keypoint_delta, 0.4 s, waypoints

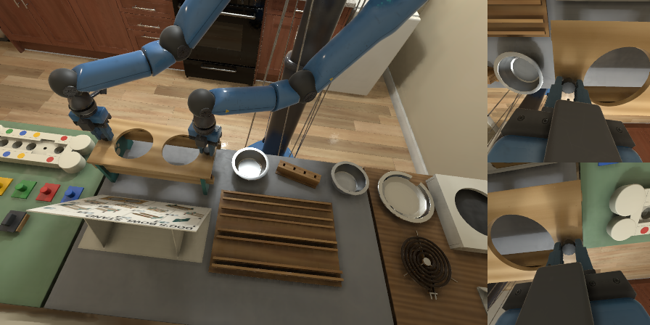R -440 659 485, -1 100 0, -100 -1 4, 26. L -77 661 443, 0 100 0, -96 0 28, 26. Base. Camera 833, 7 86 51, 100 -8 0

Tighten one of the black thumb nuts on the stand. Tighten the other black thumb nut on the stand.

R499503500468500484536501512 L499503499535499507462499496 B499500500
